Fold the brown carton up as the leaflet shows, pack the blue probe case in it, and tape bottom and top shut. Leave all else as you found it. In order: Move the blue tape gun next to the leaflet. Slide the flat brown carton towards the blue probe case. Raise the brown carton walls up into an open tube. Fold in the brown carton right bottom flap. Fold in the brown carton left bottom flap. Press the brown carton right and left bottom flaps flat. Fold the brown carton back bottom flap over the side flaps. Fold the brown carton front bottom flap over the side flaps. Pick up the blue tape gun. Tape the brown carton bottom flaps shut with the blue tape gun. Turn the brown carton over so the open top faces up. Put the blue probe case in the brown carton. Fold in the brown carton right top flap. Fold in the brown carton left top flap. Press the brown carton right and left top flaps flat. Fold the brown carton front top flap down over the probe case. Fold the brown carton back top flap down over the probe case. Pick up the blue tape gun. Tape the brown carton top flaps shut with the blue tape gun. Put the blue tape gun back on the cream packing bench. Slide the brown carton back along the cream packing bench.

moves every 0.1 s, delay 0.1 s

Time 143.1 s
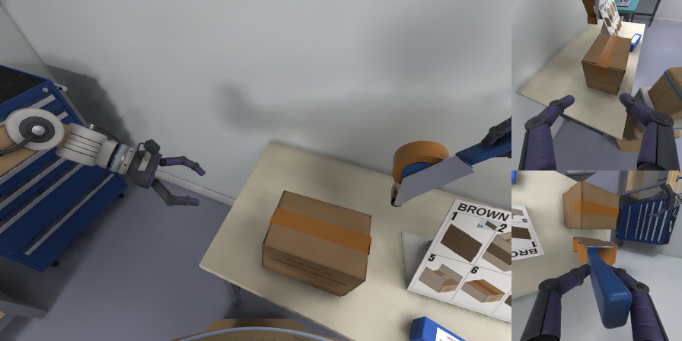C550 R610570328438576520429435528015t500484645i500516648e633515262 L463607332582557500500500400070t500543646i500457647e381561283 E500550

hold
hold
hold
B500500497
B499500484
B497501467
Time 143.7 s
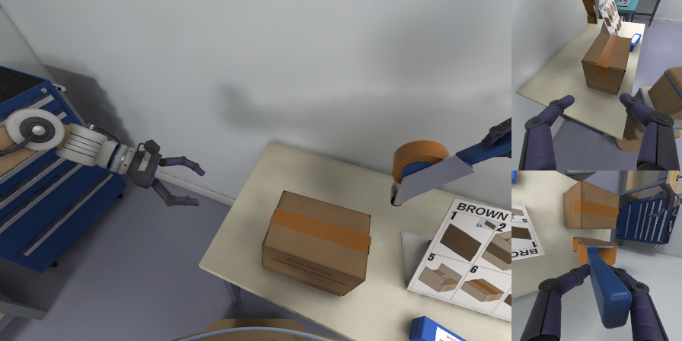C550 R611570328438576520429435527015t500484645i500516648e633516262 L463607332582557500500500400070t500543646i500457647e381561282 E500550

B495501453
R499497497 L499498497 B494501441
B494501435
B494501435
B494501438
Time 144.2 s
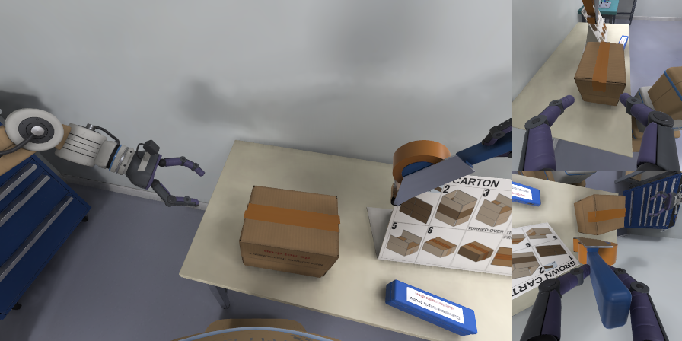C550 R611570328438576521429435527015t500484645i500516648e632516265 L463607332582557500500500400070t500543646i500457647e379561280 E500550

B495501448
B497501463
B498500478
hold
Ri500464477
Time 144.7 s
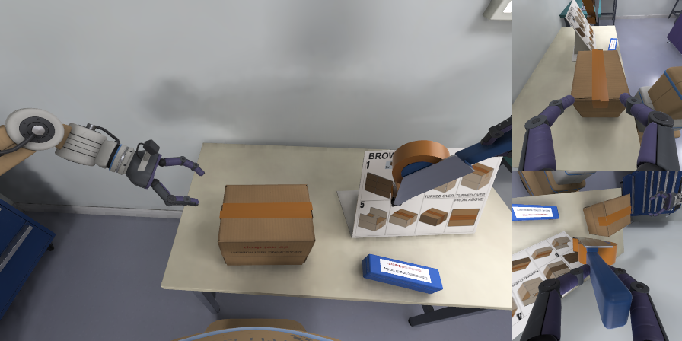C550 R610570328438576521429435527015t500484645i500516648e633516262 L463607332582557500500500400070t500543646i500457647e381561283 E500550

hold
hold
hold
R513510493498494491500
R527523488496488482500e482482523
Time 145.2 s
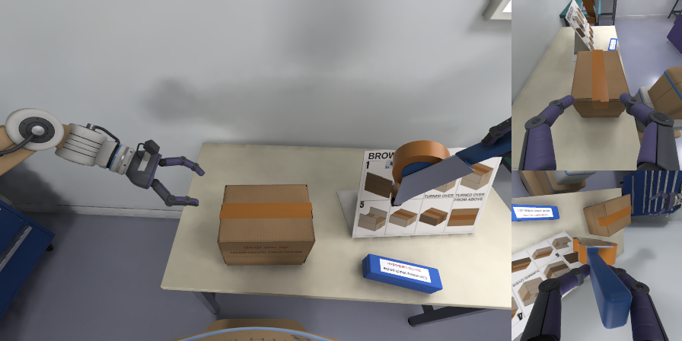C550 R611571328439577520428436527015t500484645i500516648e633516262 L463607332582557500500500400070t500543646i500457647e381561283 E500550

R533527486495486478500
R534527484496486477500
R534528483497486476500
R533528483499486476500
R533528484500486476500
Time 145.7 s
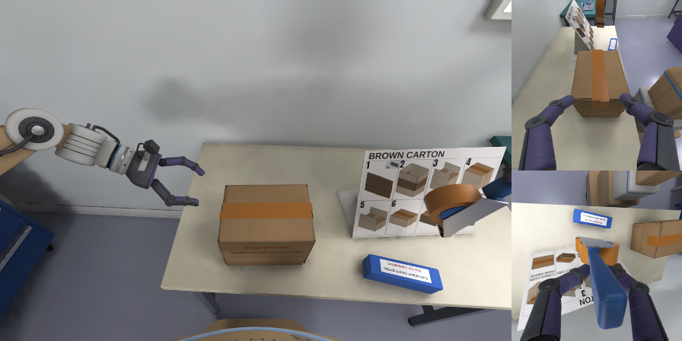C550 R631588320473596501404473508015t500484646i500516647e627510269 L463607332582557500500500400070t500543646i500457647e381561282 E500550

R533528484500486476500
R533529483502486476500e514520486
R533529483504486476500e518528479
R534530483505486476500e517532477
R533529484506486477500e514531476
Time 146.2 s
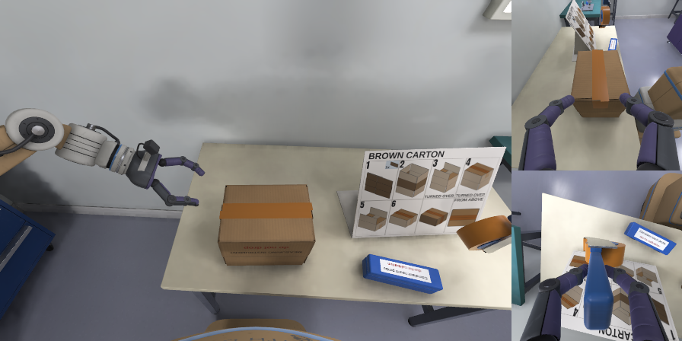C550 R650605312516599503403517482015t500482646i500514646e634519260 L463607332582557500500500400070t500543646i500457647e381561283 E500550

R533529484508486477500e513534468 Le502500502
R533530483509486477500e511533460
R534530482510486477500t500524489i500468480
R531526483510488479500e505520462
R520515486507493486500e502510476
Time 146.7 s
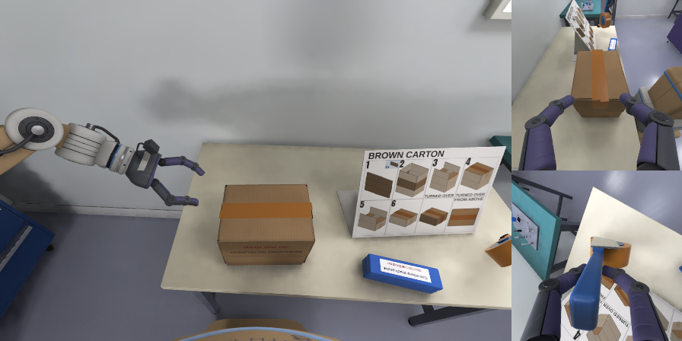C550 R669623305550583524425556465015t500481647i500513645e641536242 L463607332582557500500500400070t500543646i500457647e381561283 E500550

R507501493504497494500i500469482
hold
R499496500501500499500
hold
R499497498501500498500
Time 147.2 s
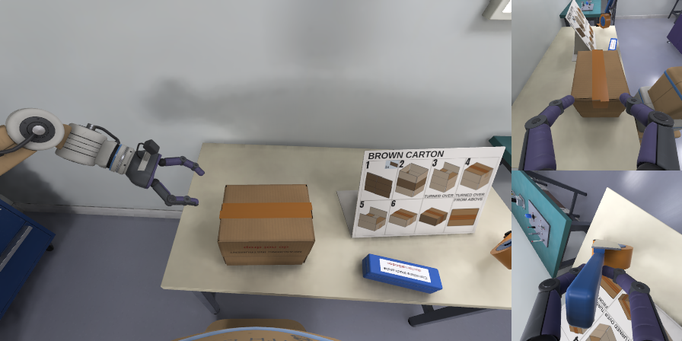C550 R673625303556577530431563464015t500481647i500513645e641538235 L463607333582557500500500400070t500543646i500457647e381561283 E500550

hold
hold
Rt500525488i500470484
hold
hold
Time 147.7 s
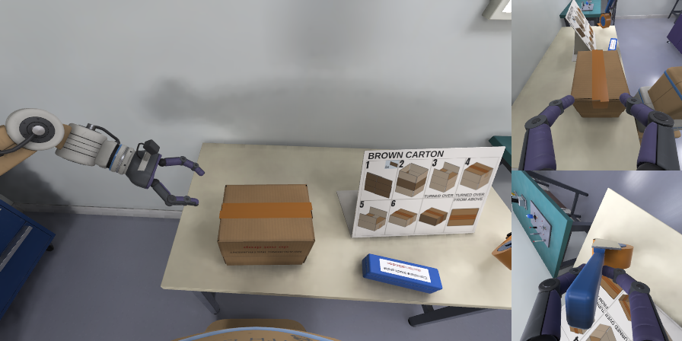C550 R673625303556577531432564464015t500481647i500513645e641539235 L463607332582557500500500400070t500543646i500457647e381561283 E500550

R499497498500500499500 L500498499
hold
hold
hold
R498507499
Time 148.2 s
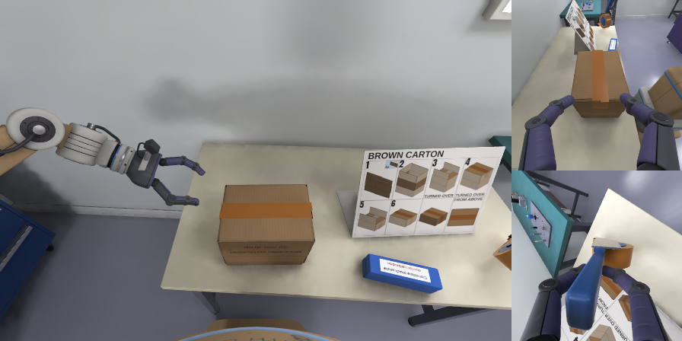C550 R673625303557577530432564464015t500481647i500513645e641539235 L463607333582557500500500400070t500543646i500457647e381561283 E500550

R498518499
R499520499t500526487
R499516499
R498512498
R498510498e497504509
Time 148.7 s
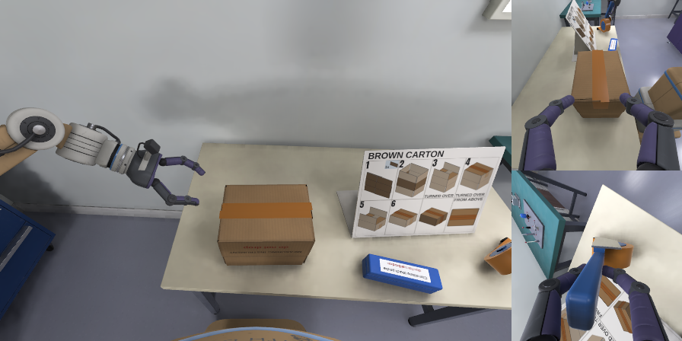C550 R673636303557576530432564464015t500482647i500513645e640539242 L463607333582557500500500400070t500543646i500457647e381561283 E500550

R498509498e498506508
R499508498e497506508
R499504499
hold
hold
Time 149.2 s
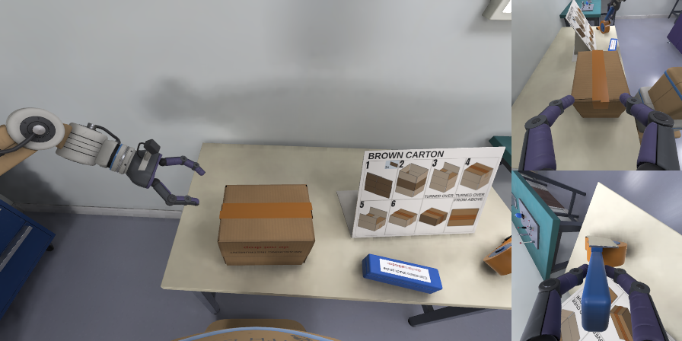C550 R673640303557576530433565464015t500483646i500515646e640541245 L463607333582557500500500400070t500543646i500457647e381561283 E500550

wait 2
R499499499t500519492i500475488
Rt500507498i500491497
Rt500499500i500501500
Rt500497500i500503500
Rt500495500i500505500
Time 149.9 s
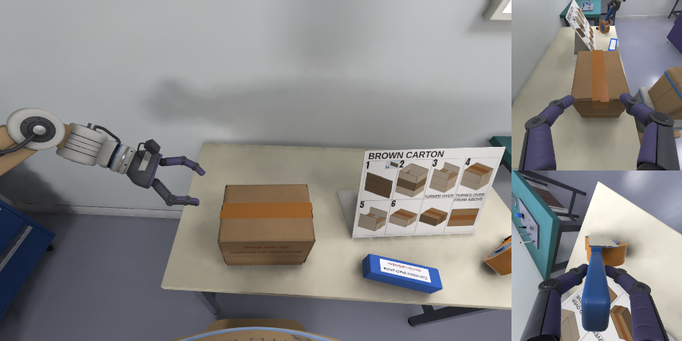C550 R673640303557576531433565464019t500481647i500516646e640541245 L463607333582557500500500400070t500543646i500457647e381561283 E500550

Rt500486499i500516500
R499498499500500501500t500488499
Rt500492500i500510500
R499498499500500500500
R498497499t500494500i500506500
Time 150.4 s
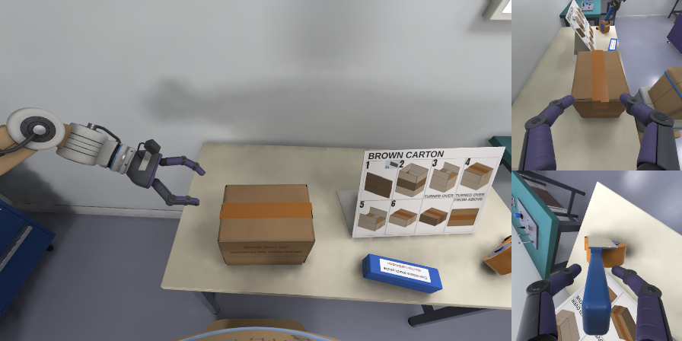C550 R673640303556577530432564464047t500468646i500531647e640541245 L463607333582557500500500400070t500543646i500457647e381561283 E500550

R491488497t500489500i500512500
R483480497
R477481508
R473485521500501501500
R469487527501504505500t500499500
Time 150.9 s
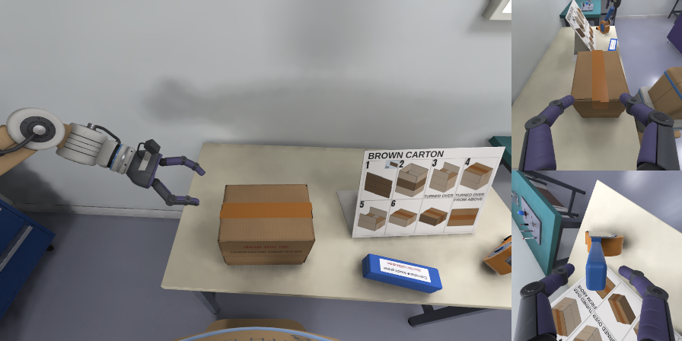C550 R664633307556577531432564465069t500457646i500542647e640540246 L463607333582557500500500400070t500543646i500457647e381561284 E500550

R463488526503509511500
R455487518505515520500
R450486510507520527500
R447485508508523530500
R447485508507524530500
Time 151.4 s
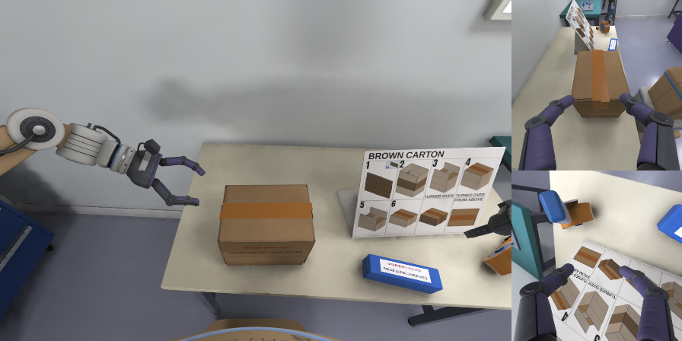C550 R639627316532591527406534495070t500457646i500543646e639538254 L463607332582557500500500400070t500543646i500457647e381561283 E500550

R447486509503524530500
R446486509499525531500
R447486509497525530500e495495516
R445486509496526530500e496495515
R446486509493526529500
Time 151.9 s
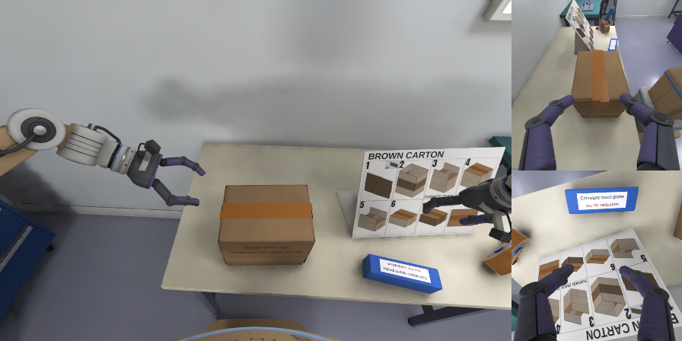C550 R613621321496597523407488536070t500457646i500543646e637537258 L463608332582557500500500400070t500543646i500457647e381561283 E500550

R446487509489525529500
R446487510486525529500
R446487509485524528500
R446487509483523527500
R447488508481522526500
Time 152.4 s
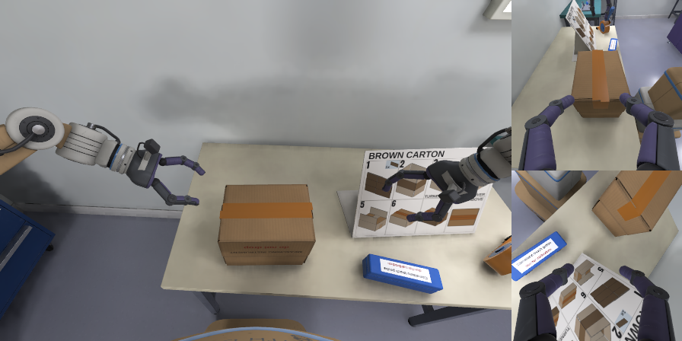C550 R583614326455589512449464578070t500457646i500543646e634537266 L463607332582557500500500400070t500543646i500457647e381561283 E500550

R447488508478520524500
R446487509476519524500
R445488510475519524500
R450489508476517523500e484519517
R470493504485510515500e489513510
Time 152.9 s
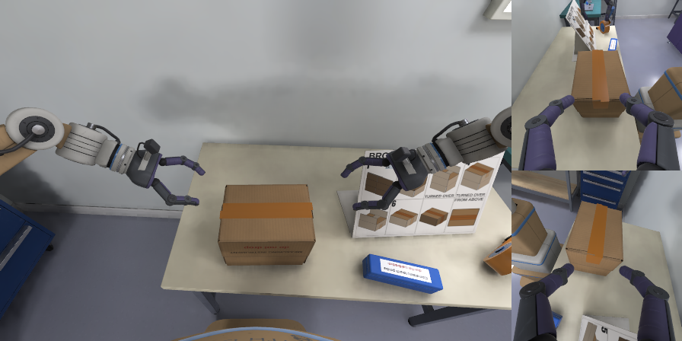C550 R554608331424564501494491599070t500457646i500543646e626545277 L463607332582557500500500400070t500543646i500457647e381561283 E500550

R489496500
hold
hold
hold
hold
R500499499
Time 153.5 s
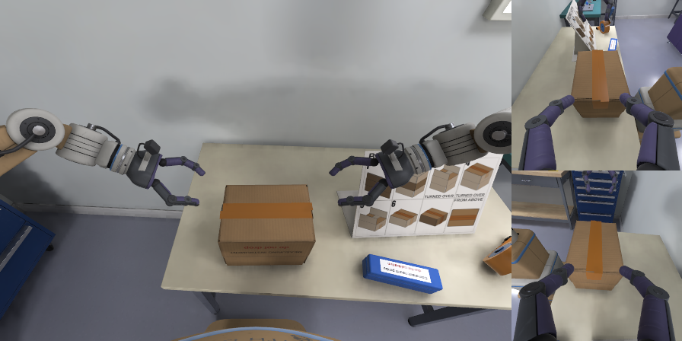C550 R549607332418557500500500600070t500457646i500543646e624548279 L463607332582557500500500400070t500543646i500457647e381561283 E500550

R501500499 L501498498
hold
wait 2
R499500498 L500500499
R499504498e497511502 L500504499e504509502
R500510499e496521502 L500511499e505518502
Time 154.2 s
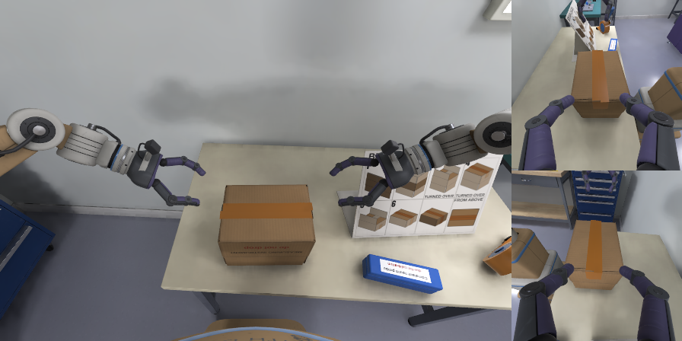C550 R549607332418557500500499600070t500457646i500543646e624550279 L464607332582557500500500400070t500543646i500457647e382562283 E500550

R500516499e496527502 L499517498e505524502
R499520499e495529502 L499520499e505525502
R499524498e495529503 L500523499e505526502
R500524498e496528503 L500524498e505526502
R500519499e496525503 L500520498e503523502
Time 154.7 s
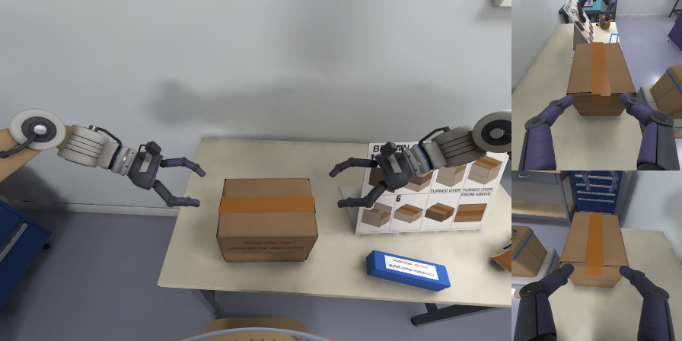C550 R549609332418557500500500600070t500457646i500543646e623553279 L463609332582557500500500400070t500543646i500457647e383564283 E500550

R499519499e496525503 L500519498e503522502
R499520499e496525503 L500519499e503522502
R500518498e497524502 L500518499e503522503
R500517498e498523502 L500518499e503522502
R499518498e497523503 L500518498e503522502
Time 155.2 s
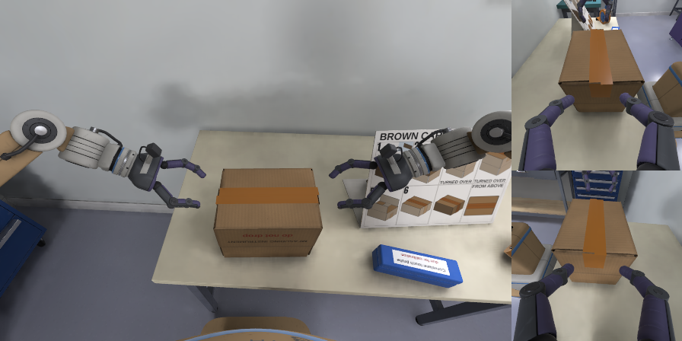C550 R549609331418557500500499600070t500457646i500543646e622557278 L463609332582557500500500400070t500543646i500457647e384567282 E500550

R499519499e496523503 L500518498e503522502
R500519499e497524503 L500519498e503522502
R500518499e497524503 L500519499e503522503
R499518499e497525503 L500519499e503522503
R499519498e497525502 L499519499e503522502
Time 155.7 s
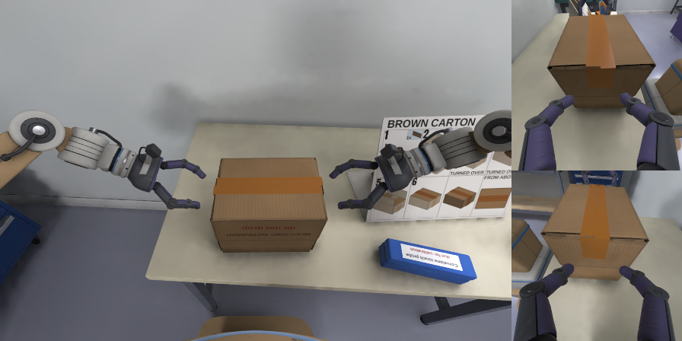C550 R549609331418557500500499600070t500457646i500543646e621558278 L464609331582557500500500400070t500543646i500457647e385567282 E500550

R500518498e497524502 L499518499e503522502
R500515499e497523503 L500515498e503521503
R499510499e497521503 L500510498e502518503
Re497512503 L500503499e502510503
hold
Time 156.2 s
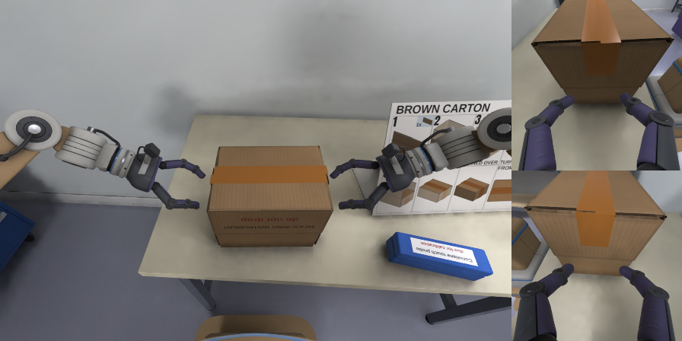C550 R549607330418557500500500600070t500457646i500543646e621560277 L463607330582557500500500400070t500543646i500457647e385568281 E500550

R500499498
hold
hold
R489503497499500500500 L510503495
R480506495 L519506491500499500500e504504500
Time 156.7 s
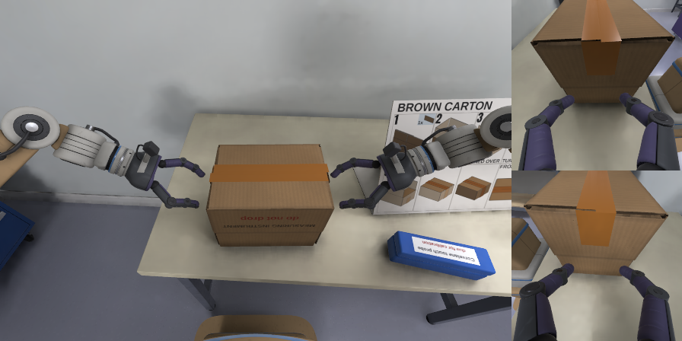C550 R549607330418557500500500600070t500457646i500543646e620561278 L464607330582557500500500400070t500543646i500457647e386569281 E500550

R481505495 L519505492e504503501
R487501497 L513502496
R490500498 L510500497
R492499498 L508499499
R494499498 L506499499
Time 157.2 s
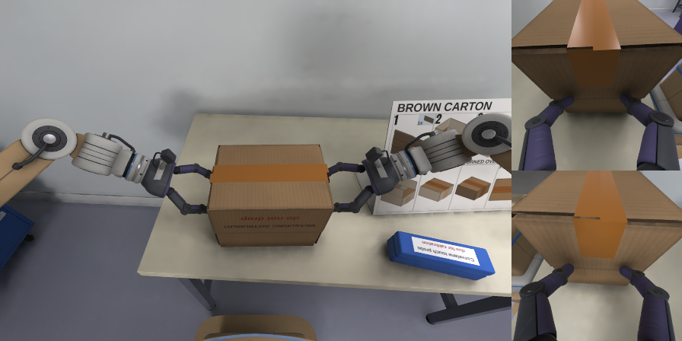C550 R541609329418557500500500600071t500457646i500544646e618563278 L472609328582557500501500400071t500544646i500457647e387571281 E500550

hold
Ri500497501
Lt500498500i500499500
R494497498i500496501 L505497499t500497500
R494487497502499501500 L505486499503500499500
R495477497506499501500 L505476499507500499500
R495478496514499502500t500499500i500495501 L505477498514500498500
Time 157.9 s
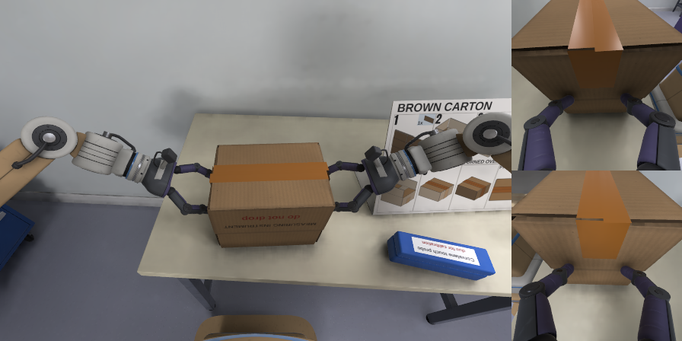C550 R541607329418558501501499600072t500457646i500545646e619563278 L472608328582558501500501400071t500545646i500457646e387570281 E500550

R494485496521498503500 L504484497521500498500t500497501
R494488495525498503500i500494501 L504488497525500497500
R495490495526498503500 L504490497526501497500i500499501
R495493496526497503500 L505492498527501497500t500496500
R495496496525496503500 L505495498526502496500t500495500
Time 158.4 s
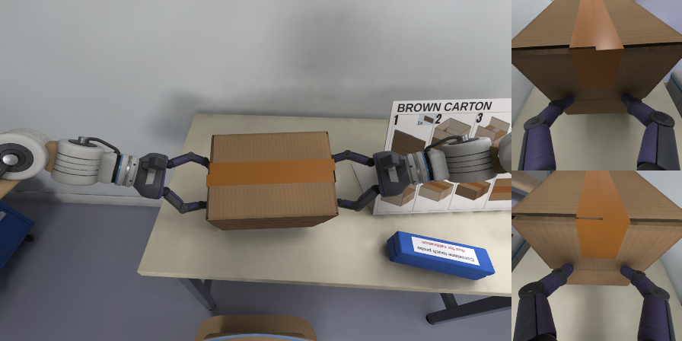C550 R541599329417552522501463593072t500456646i500544647e627564266 L472600328583552520500537407071t500545646i500457646e380573272 E500550

R494497496526495504500i500494501 L504496498526503496500
R494498496526495504500t500501500 L504497498526503496500
R495499496526495503500 L504498498526503497500i500498502
R495500496526495502500 L504498498526503497500
R495501496526495502500 L504499498526504497500i500497502
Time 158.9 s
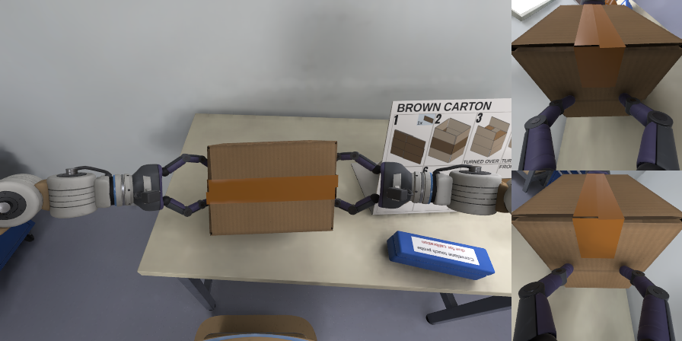C550 R541598329413532538501425566070t500456646i500543647e630567254 L472598328586534538499575434067t500542646i500459646e376578259 E500550

R494502497525494502500 L505500498526506497500t500499499i500496501
R494502498525492501500 L505501499525507497500
R494503498525492501500i500497501 L505502499525507498500i500495501
R495503498525492501500 L505501499525507499500
R495503498524492500500i500499501 L505502498525507499500t500500501i500494501
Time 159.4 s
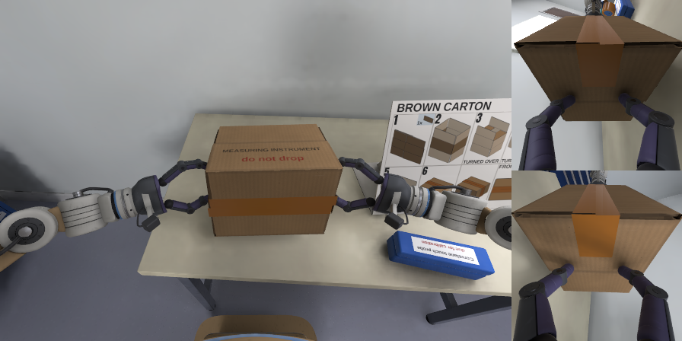C550 R541599329409509539501403524068t500457646i500541646e628573250 L472599328591511540499597476066t500542645i500459647e378583253 E500550

R495503499524490498500 L504502499524509500500t500501501
R495503499524489497500i500500501 L504501500523512502500i500494500
R495503500523488496500 L504501501523513503500i500493500
R494503501522487495500 L505501500522513504500t500501500
R495502501522487495500i500500501 L505501500522513504500
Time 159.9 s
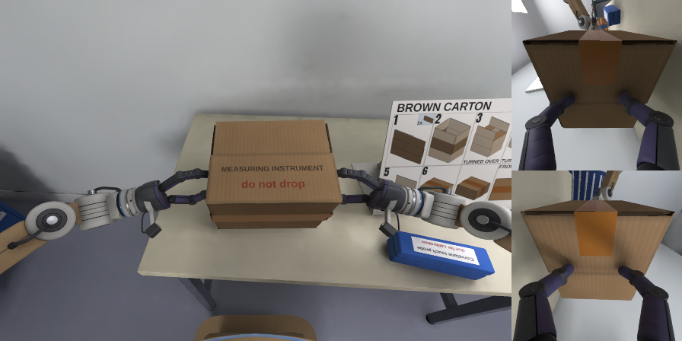C550 R541600329403495524500402481068t500457646i500541646e623575259 L472601328597497524498598520068t500542646i500458646e381583260 E500550

R495502500522487494500 L505501500522513504500t500502500i500493501
R495501500522488492500i500500502 L504500500522512506500
R495500501522489490500i500500502 L504500500522512509500
R496500501522489489500 L504500500522511510500t500501501
R495501500522489488500 L505500500522511511500
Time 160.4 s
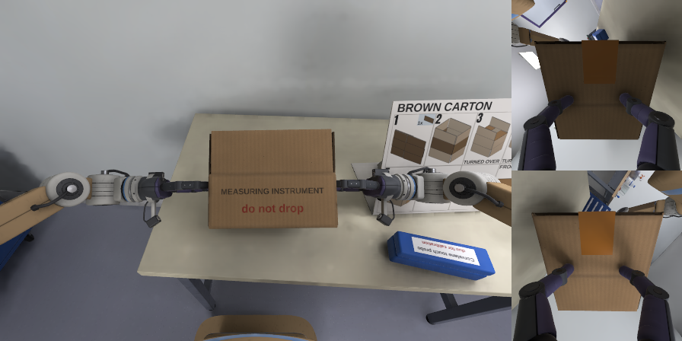C550 R541602329400500500500418443069t500457646i500542646e619568274 L472603328600501501499582557072t500544646i500455646e384574275 E500550

R495501500522490488500i500501501 L505499499521510512500i500497501
R494500500522491488500 L506499499521510512500t500499500i500499501
R494501500522492487500i500500501 L506501499522509512500t500496499i500507500
R494502499522493487500 L506502499522508513500t500492499i500511500
R494503499521495487500 L506502498521506513500i500511500
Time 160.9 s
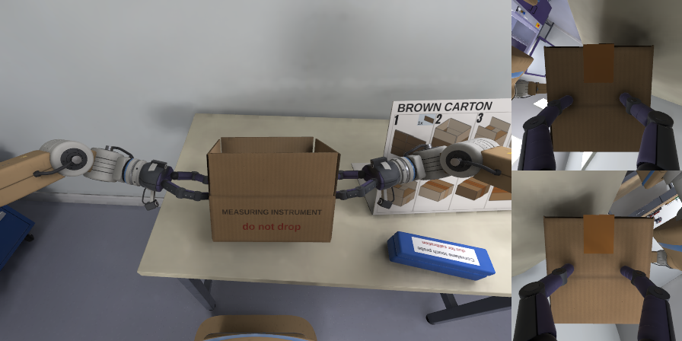C550 R541604329404522486500447415071t500457646i500545646e616555284 L472605328597523487499553585071t500543646i500456646e385562285 E500550

R494503498523496486500i500499501 L506503498522504514500t500497500i500506501
R494504497523496486500 L506504498522503514500t500501500i500501501
R494506497522496487500 L506506498523503514500t500503500i500497501
R494513497519498489500 L505514498520502512500t500507500i500491502
R494520497516498491500t500502501 L505520498516500509500t500507500i500489502e499500499
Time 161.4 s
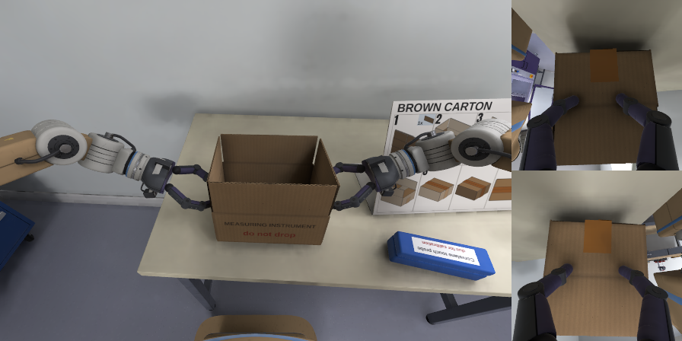C550 R541608329413549493500485401070t500455646i500542647e620546283 L472609328587549493500515599057t500538646i500465645e382554286 E500550

R494521498510499494500t500502501 L505520498510500505500t500508501i500488502
R494515498 L505514499t500506501i500490502
R494509498t500501500i500500501 L505510498
Rt500501500
hold
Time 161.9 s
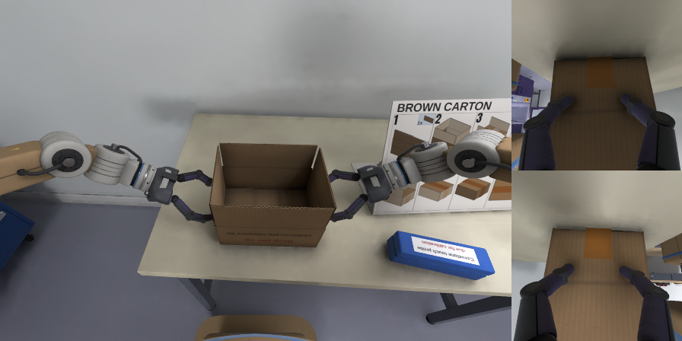C550 R541617329418557499501499400070t500457646i500543647e621547283 L472617329582557500500500600074t500546646i500455646e382555286 E500550

hold
R506496498t500494500i500506501 L502499498t500499500i500497501
R519492497t500490500i500510501e508490493 L498497498
R531491493500502496500i500508500 L494496499t500498500i500501500
R537492487499503491500t500495500i500504499 L492495499t500498500i500504500
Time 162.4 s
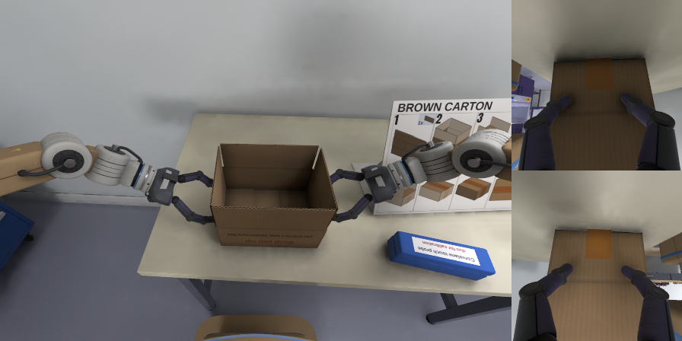C550 R545616328418557499501499400079t500453646i500548648e622545281 L472617328582557500500500600077t500546646i500452647e382555285 E500550

R542494480498504487500t500499500i500500499 L491496499i500505499
R543496476497504485500 L491496499
R545496474497504483500 L492496499
R544497474497504483500 L493497499
R544497474497505483500 L494498499500500501500
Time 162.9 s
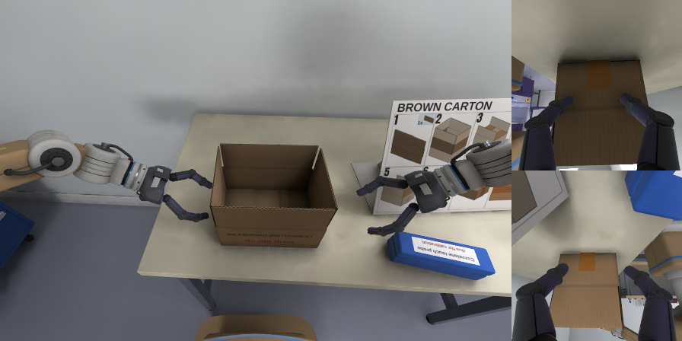C550 R570614317436577503491497400086t500448646i500551647e634535265 L467616328582557500500500600071t500544646i500457647e379554284 E500550

R544497474498505483500 L495498498500500503500
R546498473498505482500 L497498498500500506500
R546498473498505482500 L500499498500500509500
R544498475498505483500 L502500498500500510500
R542498476498505484500 L503500499500500510500
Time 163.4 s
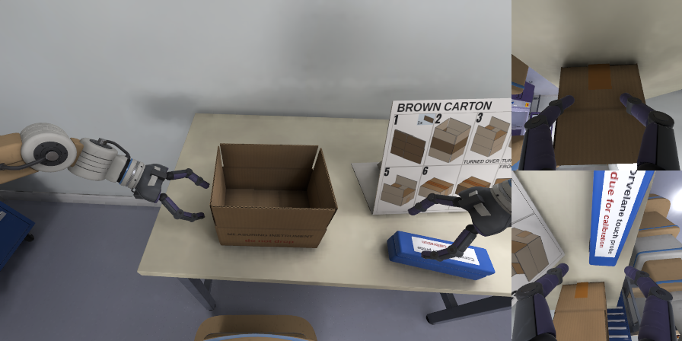C550 R595614303463593506480499402086t500448646i500551647e640533249 L466616328576565500500500600070t500544646i500457647e380550286 E500550

R525498485499503490500 L502500499500500506500
R508498494499501495500
hold
hold
hold
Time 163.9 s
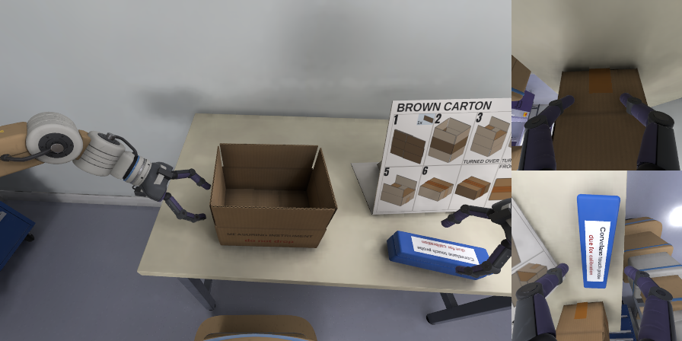C550 R604614299475597506476500403086t500448646i500551647e640533246 L466616328571571500500500600070t500544646i500457647e381549287 E500550

hold
hold
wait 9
R499500498t500501500i500499500
R499509498t500503500i500496500
R500519499t500511500i500484500
